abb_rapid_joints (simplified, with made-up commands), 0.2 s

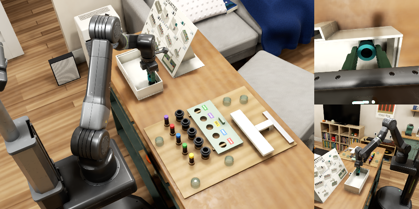R joints -50 55 73 0 52 50, 482 397 67, 0 0 -100, -1 -100 0, 36. Torso joints 506. Base. Camera 7 -916 1432, 23 62 -75, 90 -43 -8
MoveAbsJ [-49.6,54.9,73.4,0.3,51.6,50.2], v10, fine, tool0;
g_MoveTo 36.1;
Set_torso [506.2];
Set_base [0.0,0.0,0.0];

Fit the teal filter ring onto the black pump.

MoveAbsJ [-49.6,56.1,73.6,0.3,50.3,50.2], v80, fine, tool0;
g_MoveTo 0.0;
Set_base [0.2,-0.2,0.0];
